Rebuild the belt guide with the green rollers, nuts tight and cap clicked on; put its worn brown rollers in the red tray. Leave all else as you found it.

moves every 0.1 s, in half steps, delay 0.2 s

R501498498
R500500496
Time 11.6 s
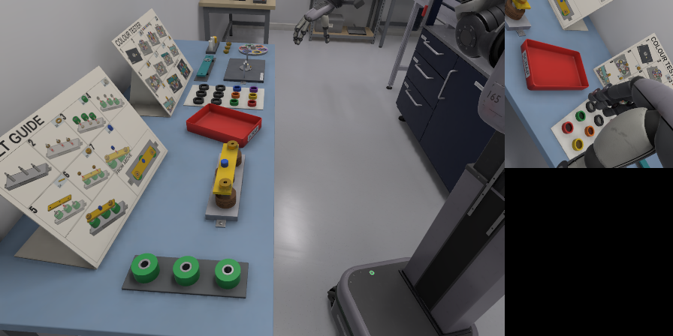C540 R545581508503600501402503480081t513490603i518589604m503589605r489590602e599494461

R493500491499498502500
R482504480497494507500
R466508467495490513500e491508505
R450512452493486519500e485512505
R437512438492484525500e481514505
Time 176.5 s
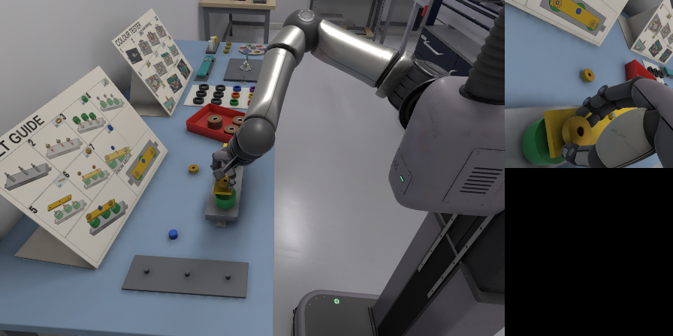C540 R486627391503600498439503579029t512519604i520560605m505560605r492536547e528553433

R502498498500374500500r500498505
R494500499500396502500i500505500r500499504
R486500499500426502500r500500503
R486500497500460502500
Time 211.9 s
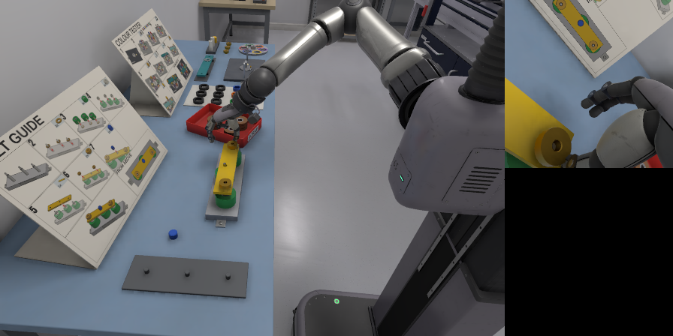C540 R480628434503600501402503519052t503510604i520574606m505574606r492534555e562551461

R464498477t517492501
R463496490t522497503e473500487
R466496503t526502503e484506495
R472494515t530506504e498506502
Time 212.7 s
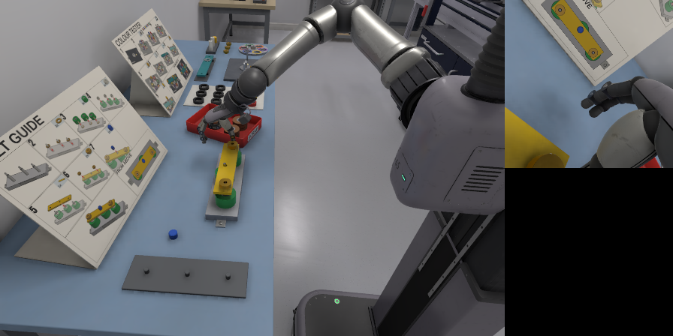C540 R474627435504600501402503517063t507499603i520574606m505574606r492534555e558550459

R539502488
R531502469t514498499
R524504456t512490501
R526502456t512483501
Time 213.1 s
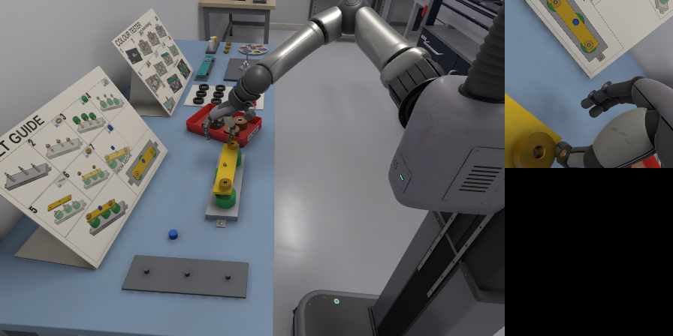C540 R479627437504600501402503518042t519520602i520574606m505574606r492534555e564552462

R532502461t514477502
R531502469t518470501
Rt521465501
Rt525470497
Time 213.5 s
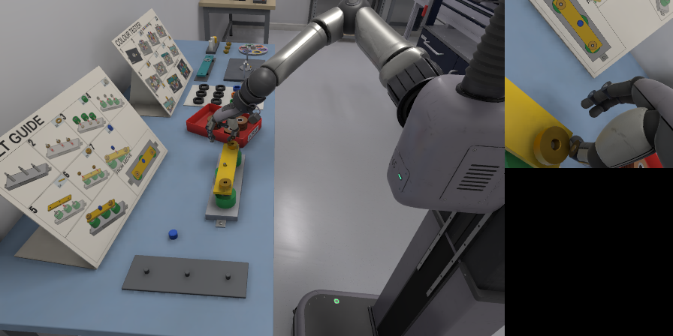C540 R481627434503600501402503519037t508525602i520574606m505574606r492534555e565552463

Rt499495500
Rt489507502
Rt487512503
Rt490509501
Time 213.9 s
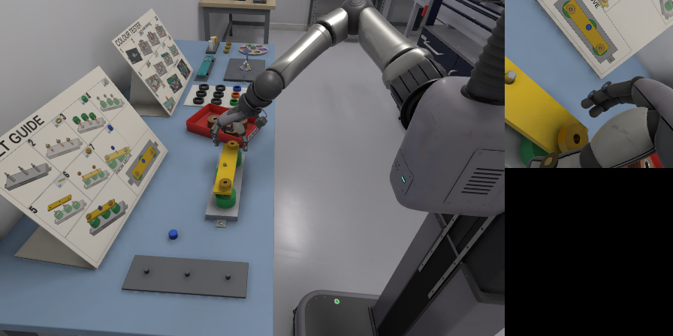C540 R484628431504600501402503519068t526493603i520574606m505574606r492534555e565553462

Rt494505500
R500498498
hold
hold
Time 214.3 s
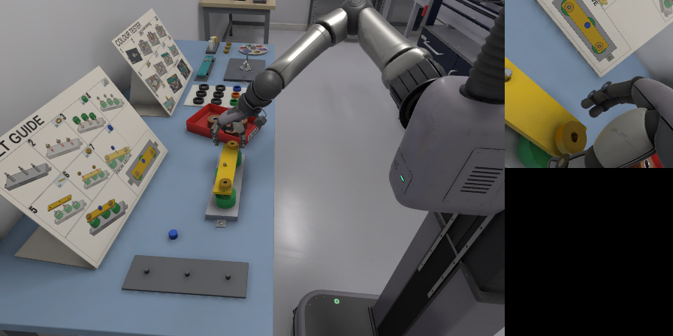C540 R484628431504600501402503519057t514504605i520574606m505574606r492534555e565553463

hold
hold
R512498497t499503500i500497500m500495500
R521498494500502500500t499507500i500493500m500491500
R521500494t500510500i500490500m500488500
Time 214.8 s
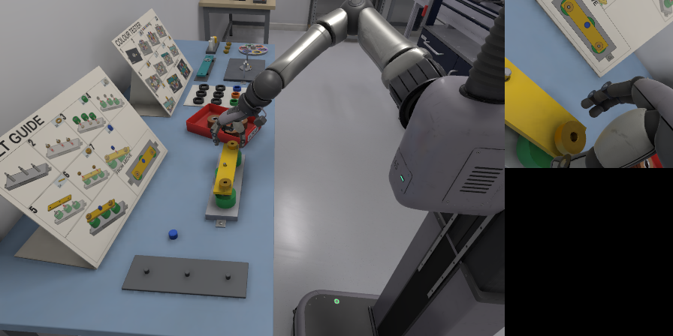C540 R484628431504600501402503519057t513505605i520574606m505574606r492534555e565553463

Rt500510500i500489500m500487500
Rt500510500i500488500m500487500
Rt500510500i500486500m500488500
Rt500511499i500495499m500499499
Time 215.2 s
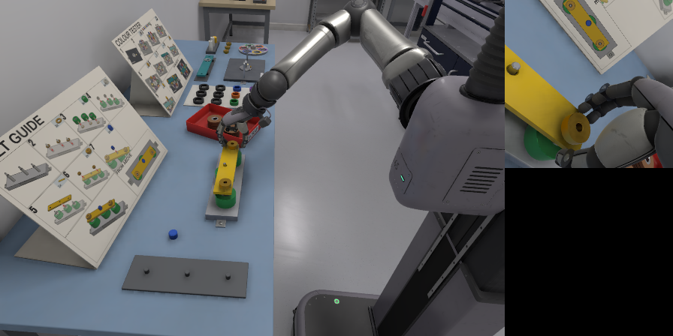C540 R487628431503600500402503520034t513515605i520563606m505560606r492534555e567554464

R502500496500502500500t500503499i499496499m500497498
R504500496500516500500t501512496i498492497m499491496r500500499
R502498496500532500500t503522492i497484495m499484494r500500497
R500498496500544500500t504528488i497481493m499482492
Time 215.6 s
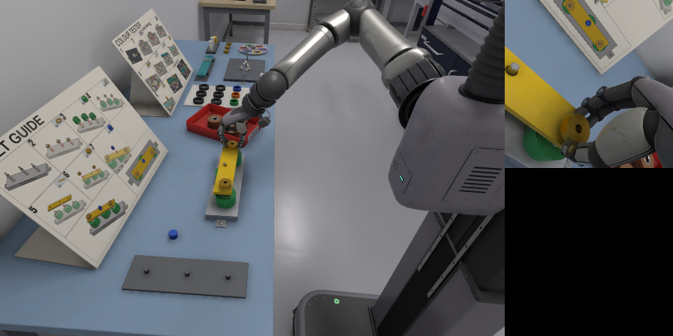C540 R487628431503600500402503521024t512521605i521559606m506557606r492534555e566553463

R502498496500548500500
R502498498500550500500i498483494r500500498
R502496498500548500500t509527489r500500498
R502496498500540500500t510527489r500500498
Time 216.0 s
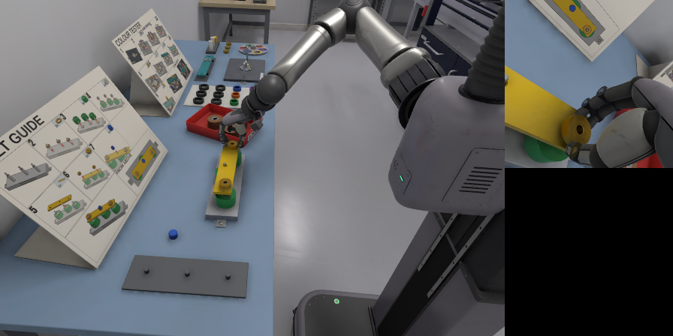C540 R487628431503600499410503544020t508523603i520556605m505556605r492534552e561551460

R502496498502530500500e477500488
R502498498502522500500t513527489r500500498
R502498498500518500500
R502498498500518500500
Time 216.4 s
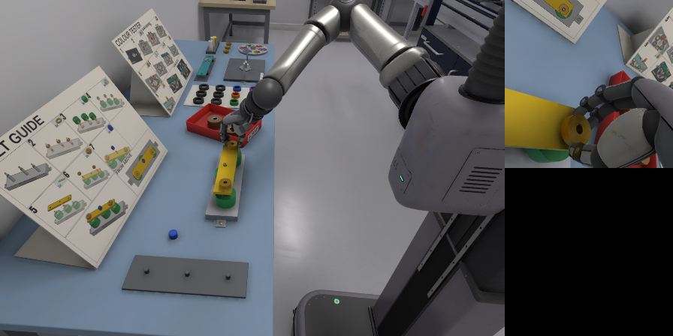C540 R488628431503600499422503563019t506524603i523555605m505555605r492534550e556550458

R502498498500518500500t515527488i495483494r500501498
R502498498500518500500
R502498498500518500500
R502498498500518500500
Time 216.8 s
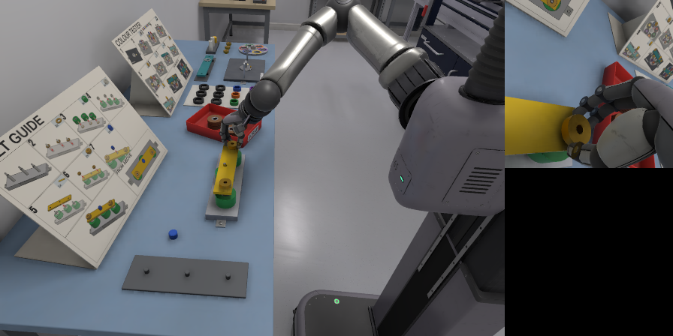C540 R488628431503600499429503570019t509523603i523555605m505555605r492535548e554549457

R502498498500516500500
R500498496500516500500t512528488m499486494r499501500
R500496496500518500500
R498496496500528500500
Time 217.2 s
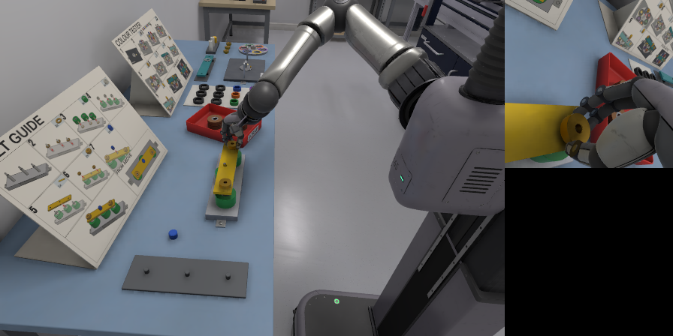C540 R489628431503600498436503577018t510523603i522556605m505553605r492535547e552549455

R498496496500538500500t513528488i495482493m500487494
R497496494500536500500
R499496494500528500500
R500498498500498500500t515528487
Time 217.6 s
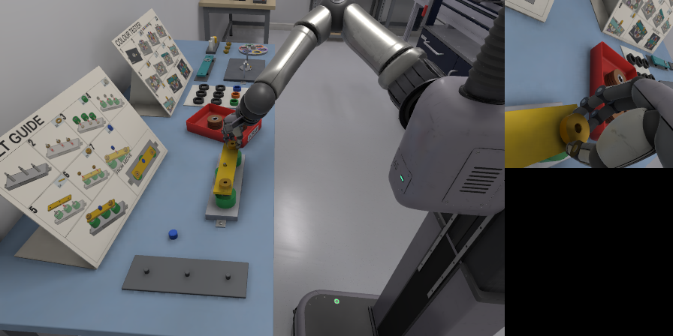C540 R490628431502600498450503586018t509523603i522555605m505552604r491536547e548548452

hold
hold
hold
R498498496500502500500t515528487
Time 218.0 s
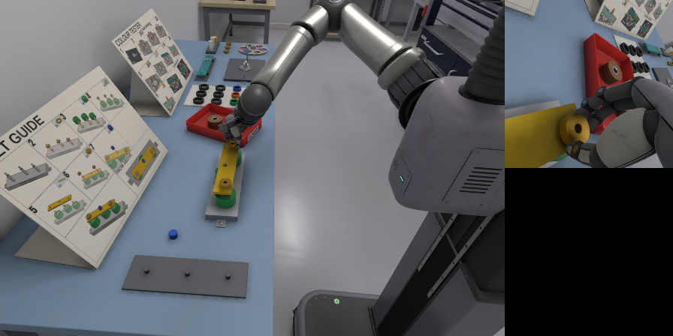C540 R490628431502600498451503587018t510523603i521555605m505552604r491536547e548548452

hold
R498498496500510500500
R498498496500520500500
R498498496500528500500
R498498496500530500500t516529487i496482493m500488495
